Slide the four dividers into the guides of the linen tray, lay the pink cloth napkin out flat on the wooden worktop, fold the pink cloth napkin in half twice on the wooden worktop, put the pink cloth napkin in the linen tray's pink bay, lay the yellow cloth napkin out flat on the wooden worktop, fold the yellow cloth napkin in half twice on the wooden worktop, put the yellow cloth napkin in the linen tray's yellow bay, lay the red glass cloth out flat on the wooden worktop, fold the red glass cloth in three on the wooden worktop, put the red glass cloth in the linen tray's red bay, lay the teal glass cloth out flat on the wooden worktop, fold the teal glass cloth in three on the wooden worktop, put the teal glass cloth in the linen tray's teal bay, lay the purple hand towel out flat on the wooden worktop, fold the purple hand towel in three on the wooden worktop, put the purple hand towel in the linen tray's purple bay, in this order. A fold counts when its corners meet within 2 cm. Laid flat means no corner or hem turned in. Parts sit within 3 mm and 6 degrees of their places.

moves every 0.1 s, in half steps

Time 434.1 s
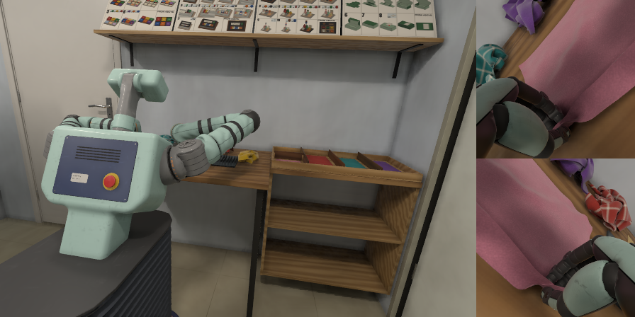C515 R441582518500600500518500598000t513536601i517548603m504550603e509521486 L391582527499600501482501402000t514462601i518450603m504450603e313539516

R500502498t501502500i500497500 Lt500501501i500503500m500500501
Rt500499501i501498500m500500501 Lt499503501i500501500
R500504498t500498501i500499501 Lt499503502m500500501
R500504500t500498501i500500501m500501501 L500504500t499503502i500499501m500499501
R500502500t500498501i500501501 L500502502t500503501
R500502502t500498501i500502501 Lt500503501i500498501
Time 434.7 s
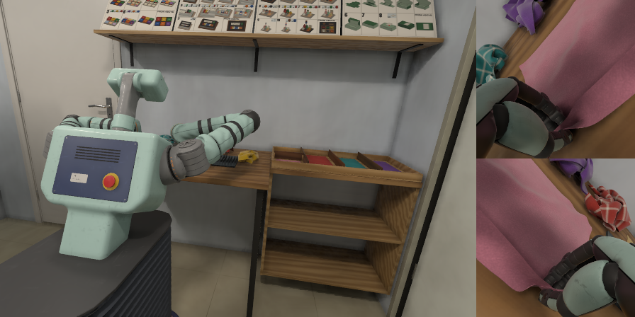C515 R441582518500600501518499598003t513533603i517547604m504549604e509521486 L391582527500600501482501402002t513466603i518452604m504451604e313539516

Rt500496501i500503501m500502501 Lt500505501i500497501m500498501
Rt500495501i501505501 L500502500t499506501i500496501m500497501
R500502502t500494501i501506501m500503501 L500502502t499507501
R500502504t500494501 L500502502t499507501i500496501m500497501
Rt500494501i500505501m500503501 Li500496501
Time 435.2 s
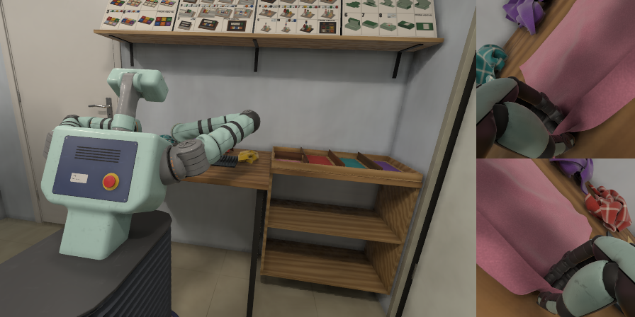C515 R441582519500600500518500598008t513530604i518550604m504551604e509521486 L392581527500600501482501402009t513471604i518450604m504449604e313540516

Rt500494501i500505501m500503501 Lt500505501i500496501m500497501
Lt500505501i500496501
Rt500495501i500505501
R502502498t500501501i500499501m500498501 Lt500499501i500501501m500502501
R502500498t500502500i500499500m499500500 L500502500t500497499i500501500m500501500
Rt501509497i500495498m500497499 Lt501490497i500505498m500503499
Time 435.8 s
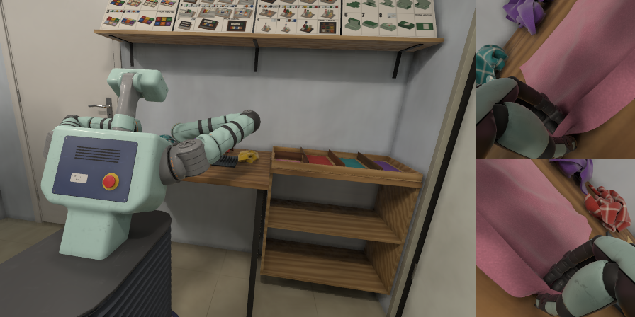C515 R441581519500600500518500598011t513528604i518551605m503551605e509521486 L392581528500600501482501402010t513472604i517450605m504449605e313539516

R500500500t501516495i500490497m500495498 L500500498t502483494i500509496m500505498
Rt501515495i500491497m500495498 Li500508497
Lt501491497
Rm500497499 L502498498
hold
Rt501510496 L500500498i499507498m500502499
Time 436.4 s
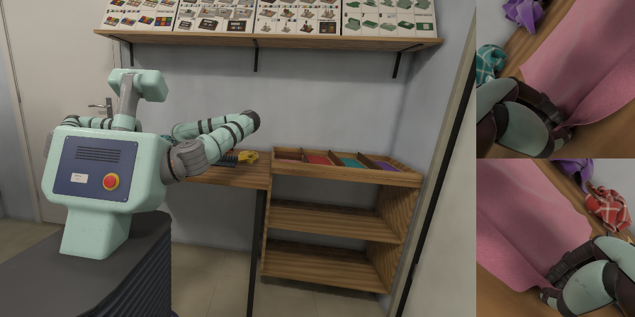C515 R441582519500600500518500598000t514535603i518547604m503548604e509521486 L392582528499600501482500402000t514465602i518453604m504453604e313539516

R500500498i499493498m500496499 Lt501491496
hold
Lm500503499
R500502498t501511496
Rm501496499
Lt501490496
Ri500492497
Rt501512495
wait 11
R500492504496500500500 L500490504496498500500
R503480510492500503500 L503480510492498501500
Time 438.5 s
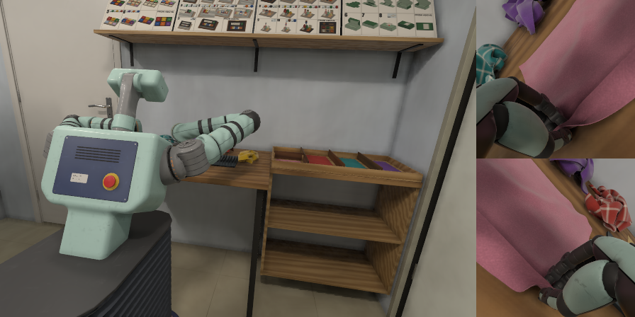C515 R441581520500600499518501598000t514534603i518546604m504547605e509521486 L392581528499600499482499402000t513465602i517453604m503453604e313539516

R503470512488500503500 L504468514490500501500
R504464514484500504500 L504460518486500502500i500507497
R505462522482500504500 L505460524482498504500
R506464530478500503500 L508466529480500504500
R508468533476500503500 L510468533478500503500
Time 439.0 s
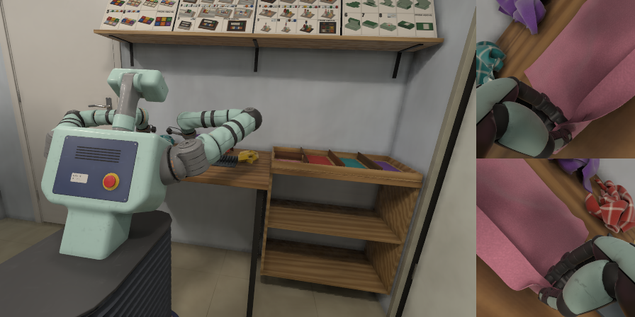C515 R443573525497599483518517597000t514534603i518546604m504547605e510518484 L393572534497599484483484403000t514465602i518453604m503454604e316534516

R508470535476498505500m500496498 L508470533476500503500
R510474537477498507500 L510476537476500505500
R513480539476500505500 L513482539476500505500
R513486541476500505500 L511486541476500505500
R511492541476500505500 L509492543476500503500
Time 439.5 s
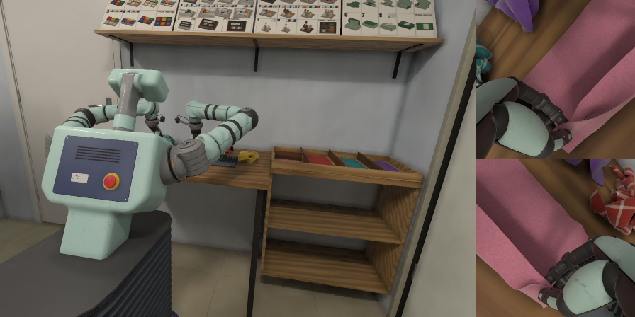C515 R445567536492591460515540590000t514534603i518546604m504547605e506519487 L396567544492592461484460410000t513465602i518453604m503454604e325531519

R509498541476500503500 L509498543476500503500
R509504541478500503500 L509502543478500505500
R511510541478502505500 L509508543480500504500
R511514539480502504500 L511512541480500504500
R509518537482500502500 L509518537480500504500
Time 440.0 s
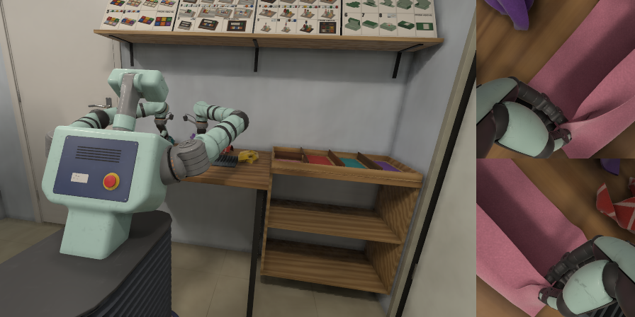C515 R448569547488580441514560579000t514534603i518546604m504547605e497523495 L399568556489580441486440421000t513465602i518453604m503454604e339532522

R506518534484500502500 L506520532484500504500
R505518528488500501500 L505520526488500501500
R504516520492500501500 L504518518492500501500
R501508508496500500500
L500500498
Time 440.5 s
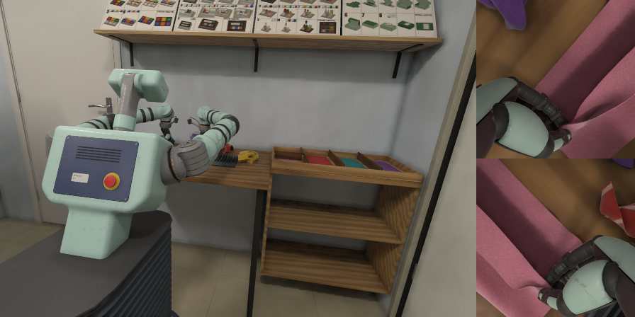C515 R450573554487572432513569571000t514534603i518546604m504547605e488528501 L400573563488573432487431428000t513465602i518453604m503454604e349536524

hold
hold
hold
hold
hold
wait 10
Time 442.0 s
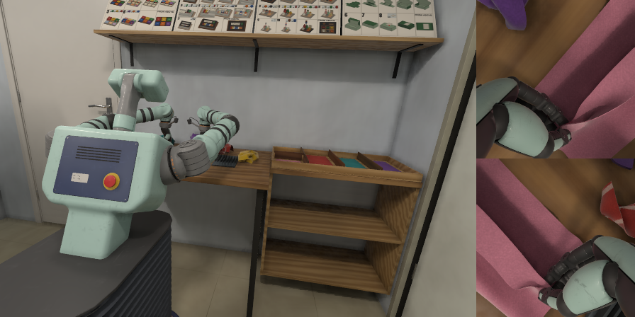C515 R450573554488573432513569571000t514534603i518546604m504547605e489528501 L400573563488573433487432428000t513464602i518453604m503454604e349536524

R502500500 L500500500
R502506504498500500500 L500506502498500500500
R503512510496500500500 L499512506496500500500
R505516511 L499514510496500500500
R505512509498498500500 L499514510
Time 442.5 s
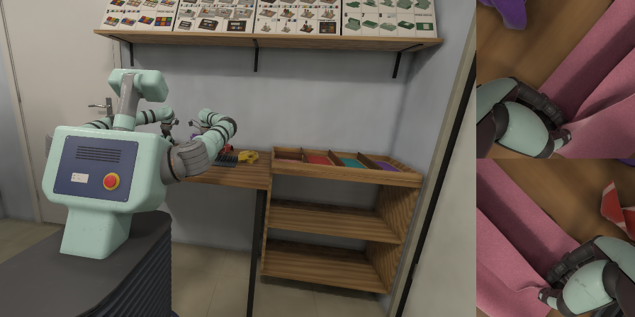C515 R451577557487571431512571570000t514534603i518546604m504547605e486530502 L400576566487571431488430430000t513464602i518453604m503454604e353537524

R503506506 L498510504
R500502500 L498502498500500500500
L498498496
hold
hold
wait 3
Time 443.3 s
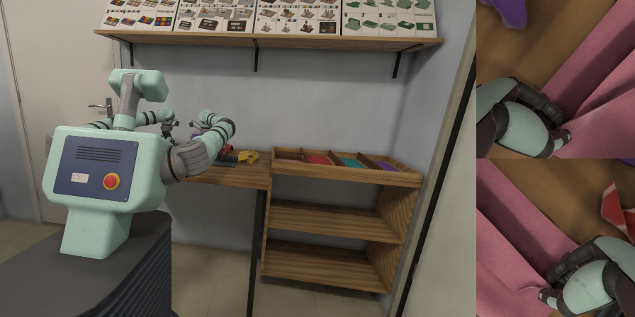C515 R451578558488571430512571570000t514534603i518546604m504547605e485532503 L400578566487571431488430430000t513464602i518453604m503454604e354538524

L497496494
hold
hold
hold
L502496496
R498496496t501511496i499493497 L502494496i499507498
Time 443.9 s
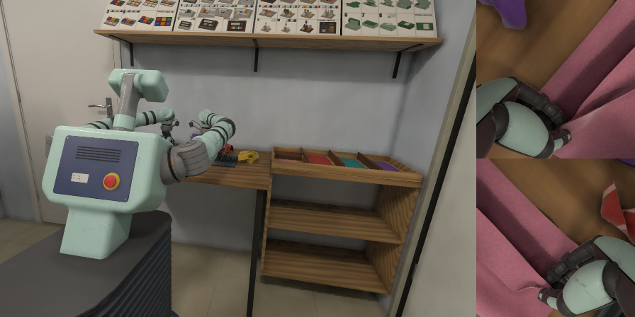C515 R451578558488571430512571570000t514534603i518546604m504547605e485532503 L401577566487571431488430430000t513464602i518453604m503454604e354538524

R498496496502500500500t500506498i499496499m500499499 L502494498502500500500t501495498i499504499m501500500
R498496498506502497500t499499500i499501500m500502500 L502496498506500499500t500503501i500499500m500496501
R498496500508502497500t499490502i500508501m500508501 L502498498508500499500t500511502i500492501m500491502
R498496500506500499500t499488502i500509501m500508501 L500496498506500499500t500512502i500491501
R500498498t500490501 L500496498i500493501
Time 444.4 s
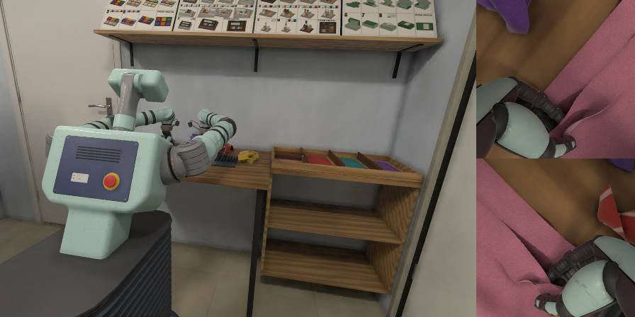C515 R450578558488574434513567573016t513525605i518554605m504554605e486531503 L401577567488574434487433427016t513474604i518446605m504446605e353538524

Rt500496500i500503500m500502500 Li500498500
hold
hold
R500496496506500499500 L497496494504500500500i500499500
R499498494510500499500t500499500i500501500m500501500 L497498492510500497500t500501500m500499499
R499500492514500498500 L497498492514500496500m500499500
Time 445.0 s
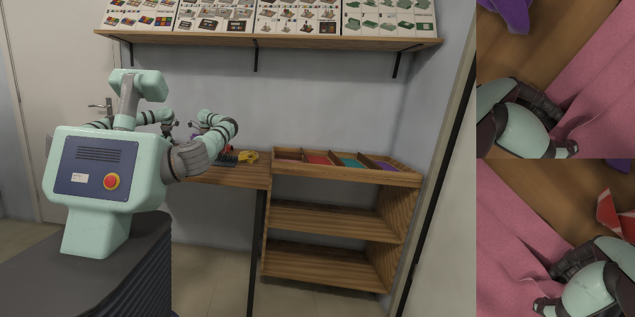C515 R450578558489576436513565574020t513523605i518556605m504555605e488531502 L401577567488576436487435425020t513477604i518444605m504445606e350538524

R499500492518500498500t500498500i500502500m500502500 L497498492518500496500t500502500i500498500m500498500
R499500492518500496500 L497500492520500498500e472518501
R499500492518500496500 L497500494518500498500
R500498496518500498500 L498500498518500496500
R500498498520500498500t500501500i500499500m500499500 L500500498518500496500t500499500
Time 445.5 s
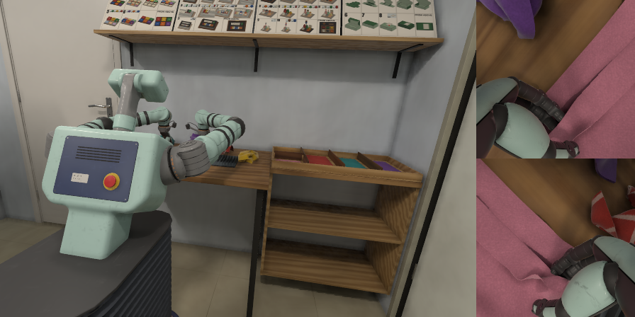C515 R450579557491586450515550585024t513521605i518558605m504557605e495529498 L401579566491587451485450415024t513479604i518442605m504443605e341541524

R500498500520500498500 L500500500520500496500i500501500m500501500
R500498504518500496500i500498500m500498500 L500500504520500496500t500498500i500502500m500502500
R501498508518500496500t500501500m500499500 L501498508518500496500t500496500
R501498512520500498500t500501500i500498500m500499500 L501498512518500496500t500499500
R502498516518500498500t500504499i500498499m500498499 L502498514518500498500t500497499i500502499m500502499
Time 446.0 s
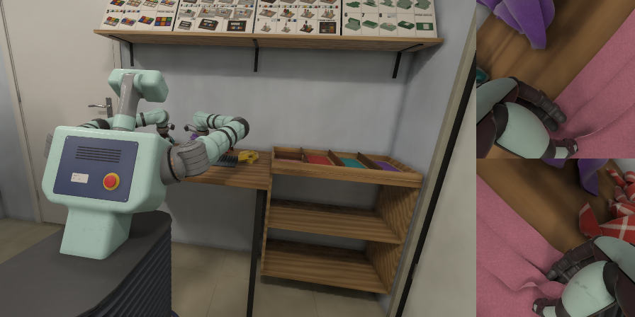C515 R451580560494594467516534593020t513523605i518556605m504556605e499530496 L401579569494594467483467407019t513476604i518444605m504444605e336543523

R504498518518500496500t500501500i500499500m500499500 L500498516518500498500t501492498i500506499m500504499
R502498518518500496500t500504499i500498499m500499499 L500498516518500496500t500500501i500501500m500501500
R502498518516500498500t501509498i500494499m500497499 L502496518516500496500t500498500i500501500
R502498518512500499500t501514496i500491498m500495499 L502498520512500499500t499504501i500498501
R504498520508500499500t501510497i500493498m500496499 L502500520508500499500
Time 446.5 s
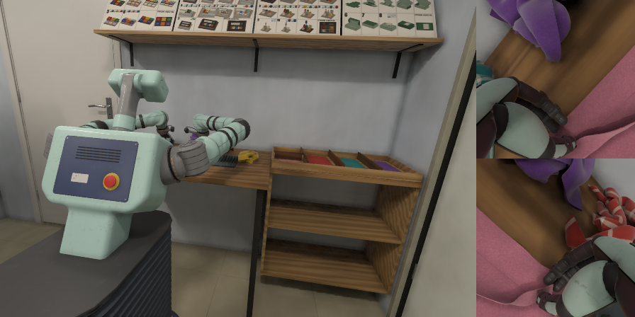C515 R452580566497598481517520597006t514532602i518549604m504552604e500531496 L402580575496598481483481403014t513473604i518447605m504446605e335545523

R500496496500500500500t499492502i500505501m500502501 L500496496500500500500
R498496486t499488503i500508502
Rt499489503
Rt500496501
Rm500501500
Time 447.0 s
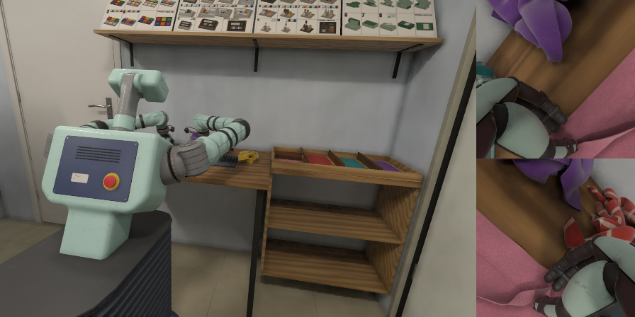C515 R452580566497598481517520597017t513524605i518554605m504554605e500531496 L402580575496598481483481403017t513476604i518446605m504446605e335545523

hold
hold
R498496496 L498490496496500500500t500501500m500499500
L498486496492500501500t500502500i500498500m500498500
R498496496 L498484496488500501500
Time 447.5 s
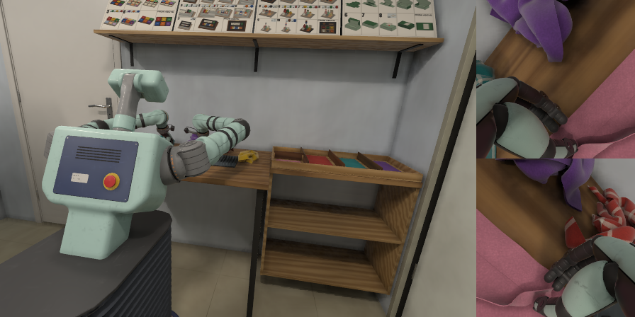C515 R451580566497598481517520597018t513524605i518555605m504554605e500531496 L401578575496598478483478404018t513476604i518445605m504445605e335544523

L495484495482500502500
R498498496 L495486489480500504500m500499500
R497498494 L492490485478500505500
L492496485478500505500
R498496496 L492500483478500505500
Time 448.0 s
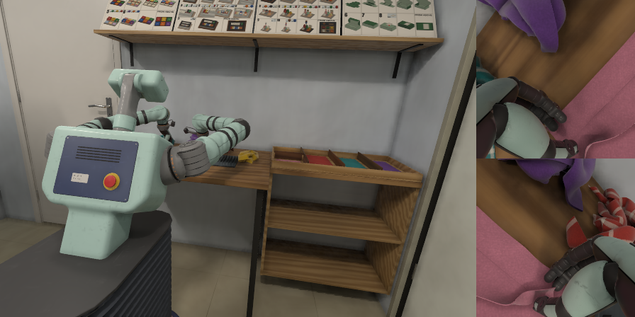C515 R451580566497598481517520597018t513524605i518555605m504554605e500531496 L400576572493591460484459410021t512477604i518444605m504444605e340541524

R498498496 L494506485484500502500
R495498495 L496508486490500501500
L499508488494500501500
R498498496 L499508492496500500500
hold
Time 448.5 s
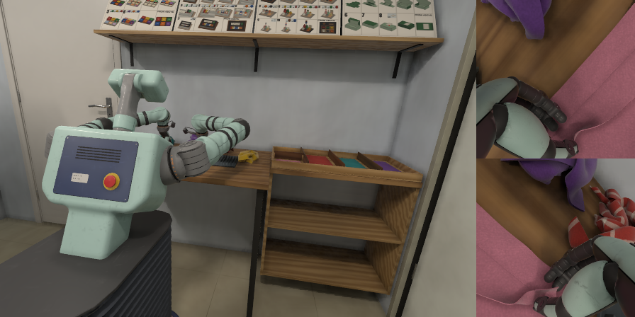C515 R450580565497598481517520597018t513524605i518555605m504554605e500531496 L399579569491587452485451414021t512477604i518444605m504444605e341542524

hold
hold
Rt500503500i500498500m500498500 Lt500497500i500503500m500502500
Rt500505500i500496500m500496500 Lt500495500i500505500m500505500
Rt500505500i500495500m500496500 Lt500495500i500506500
Rt500505500i500495500m500495500 Lt500495500i500506500m500505500
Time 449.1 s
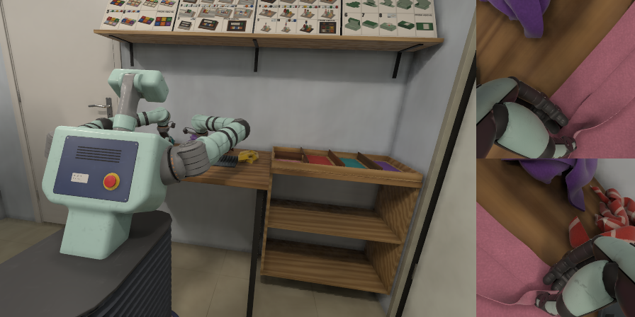C515 R450581565497598481517520597009t513529605i518551605m504551605e500531496 L399579569491587451485450415012t513473605i518449606m504448605e341542524

Rt500505500i500495500m500495500 Lt500496500i500506500m500505500
Rt500505500i500495500m500495500 Lt500496500i500506500m500505500
Rt500505500i500495500m500495500 Lt500495500i500506500m500505500
Rt500505500i500495500m500495500 Lt500495500i500507499m500505500
Rt500506500i500494499m500495500 Lt500495500i500507498m500505500
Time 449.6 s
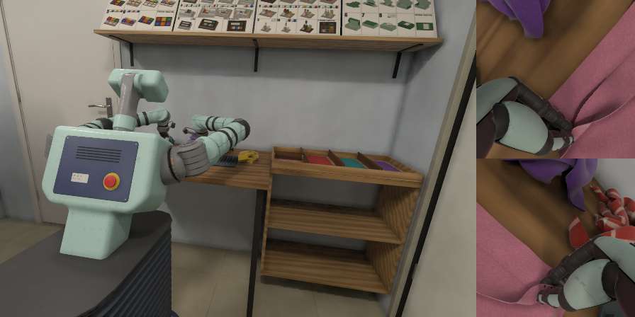C515 R450581565497598481517520597000t513533606i518545606m504544606e500531496 L399579569491587451485450415000t513467605i518457606m504455605e341542524

Rt500507499i500493498m500494500 Lt500495500m500505500
Rt500505499i500496499m500497499 Lt500494500m500505500
Rt500513496i499491497m500494497 Lt500493499i499501500m500503500
Rt501520493i498487495m500492496 Lt501492497i499504499m500502499
Rt502524491i498485493m501491495 Lt502484495i498510496m500505497
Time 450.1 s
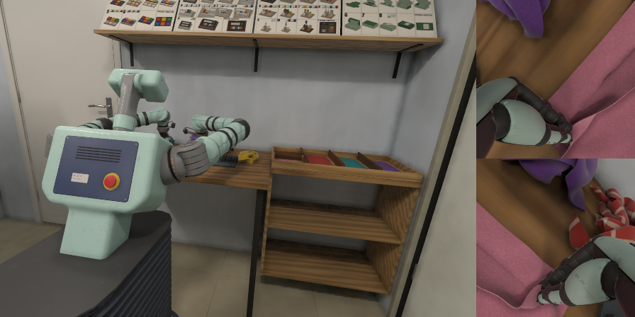C515 R450581565497598481517520597000t513533606i518542606m503544607e500531496 L399579569491587451485450415000t512464605i518458606m503459606e341542524

Ri498486494 Lt502479492i498514494m501508496
hold
hold
Lt503480492i498512494
hold
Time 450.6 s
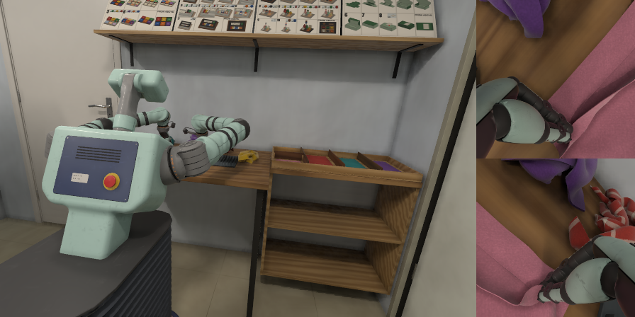C515 R450580565497598481517520597000t513535606i518542605m505542606e500531496 L399579569491587451485450415000t512463605i518460605m505460606e341542524

hold
hold
hold
hold
Li499513494
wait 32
L498492496506500499500t503480492
L497486494514500498500t502484494i499510496m499506497
L497482494520500498500t501497498i500501499m499499499
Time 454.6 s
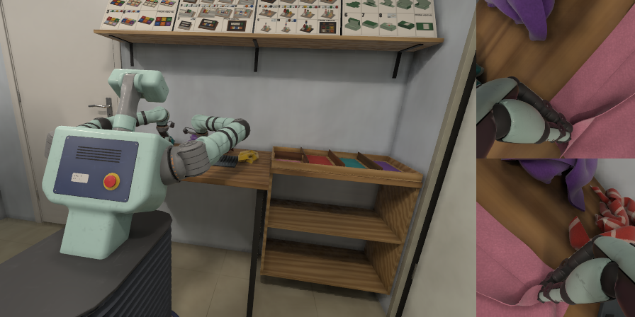C515 R450581565497598481517520597000t513535606i518542605m505542606e500531496 L399578568492590457484457411000t512462605i519459605m504460606e338541524

L497482492526500497500t501500499i499500500
L497484492528500495500t501506499i499493500m499491500
L495488493528500495500t501500500i500498501m500498500
L495492491528500495500t501505500i500494500m500494500
L497494490526500495500t501502500i500497500m500498500
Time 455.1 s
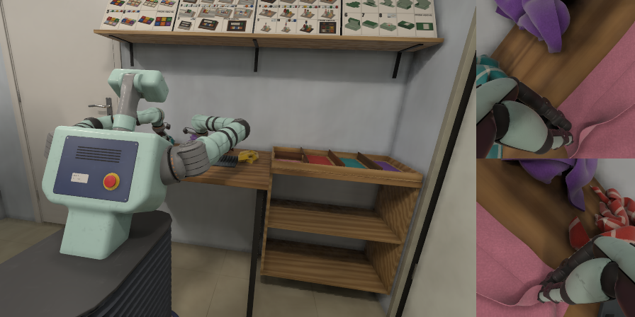C515 R450581565497598481517520597000t513535606i518542605m505542606e500531496 L398576568496598482483482403001t513467605i518454606m504454605e329542522

L497494492520500498500t500508500i500491500m500493500
L497494494514500498500t500512500i500488500m500489500
L500496496508500499500t500514500i500486500m500486500
hold
hold
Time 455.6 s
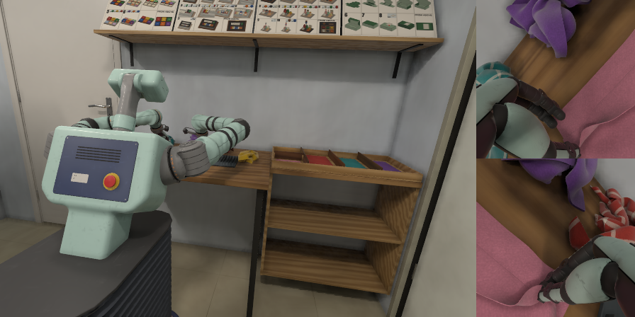C515 R450581565497598481517520597000t513535606i518542605m505542606e500531496 L398575567498600492483491402029t513481605i518439606m504439605e325543521

Lt500503500
hold
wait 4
L502500496t500499500i500501500m500501500
L503504492t500497500i500503500m500503500
L503506488502502498500t500494499i500504499m500502499
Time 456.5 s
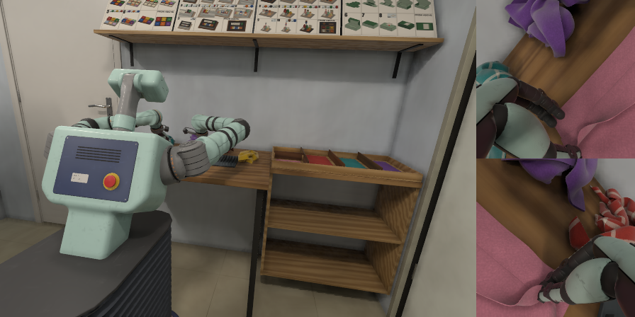C515 R450581565497598481517520597000t513535606i518542605m505542606e500531496 L398576567497600491483491402031t513483605i518439606m504439606e325543521

L501508488t500497500m500502500
L501510490t500497500i500503500m500501500
L503512494t501494499i500505500m500502500
L502510496t500499500i500499500m500501500
L500508496t500495499i500503499m500503499
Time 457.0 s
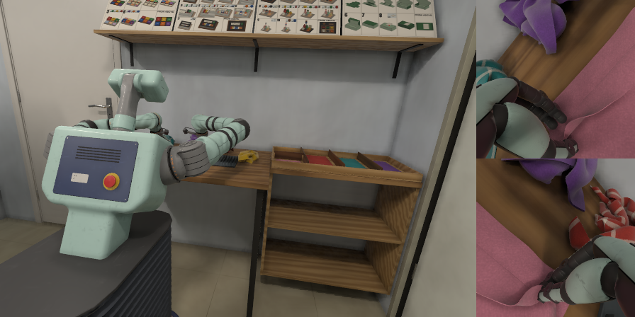C515 R450580565497598481517520597000t513535606i518542605m505542606e500531496 L399579565498600492482492402021t513477604i518444605m504441605e324545521

Lt500502500i500499500m500502500
L500500498
L500498498
hold
hold
Lt500496500i500504500m500505500
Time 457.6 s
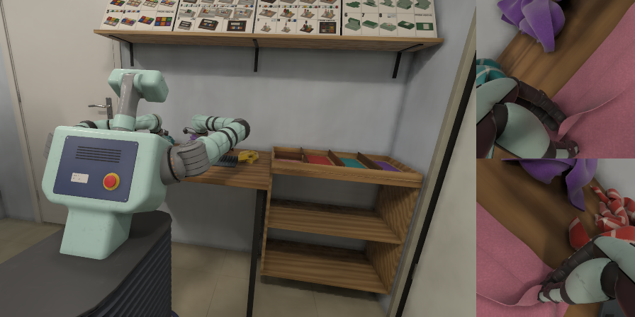C515 R450581565497598481517520597000t513535606i518542605m505542606e500531496 L398581565498600492482492402022t513478604i518443605m504443605e324546521

hold
Li500505500m500505500
Lt500497500i500505500m500505500
Lt500497500i500505500m500505500
Li500505500m500505500
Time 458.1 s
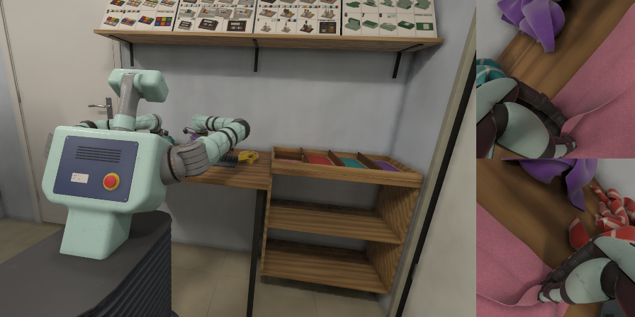C515 R450581565497598481517520597000t513535606i518542605m505542606e500531496 L398581565498600492482492402009t513473604i518451605m504452605e324546521

Lt499497500i500505500m500505500
Lt499497500i500505500m500505500
Lt500496501i500505500m500505500
Lt500496500i500506499m500505500
Lt500495500i500506498m500505499
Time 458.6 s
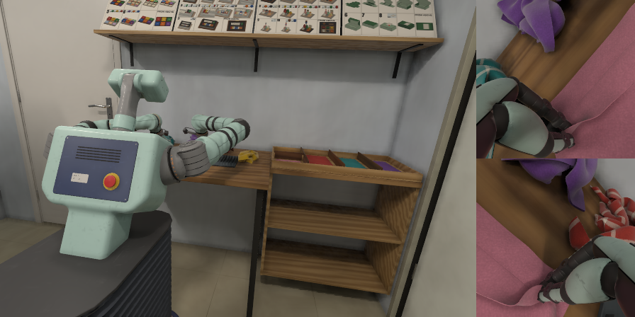C515 R450581565497598481517520597000t513535606i518542605m505542606e500531496 L398581565498600492482492402000t512469605i518458606m504458606e324545521

Lt500494499
Lt500493500
Lt501492498i499503499
Lt502486495i498508497m500506497
Lt503480492i498512495m501509496
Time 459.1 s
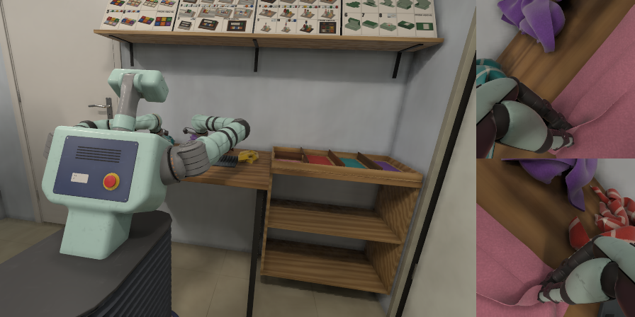C515 R450580565497598481517520597000t513535606i518542605m505542606e500531496 L398580565498600492482492402000t512468605i517459605m503459606e324545521

hold
Li499512495m500508496
hold
Lt502480492
Lt502480492
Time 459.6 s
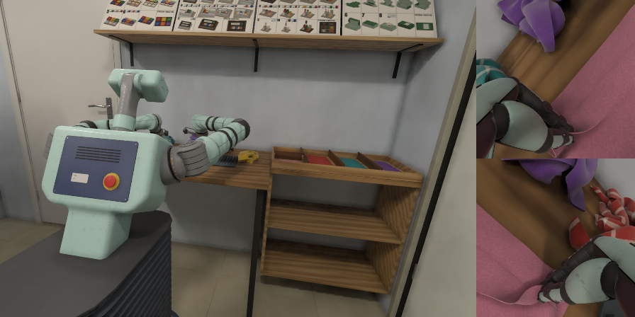C515 R450581565497598481517520597000t513535606i518542605m505542606e500531496 L398580565498600492482492402000t513467605i519462604m502462605e324545521

hold
hold
R502494498498500500500 L500492500496498500500
R504492500494498501500 L500490502490498501500
R506490501492498501500 L500488504486498502500
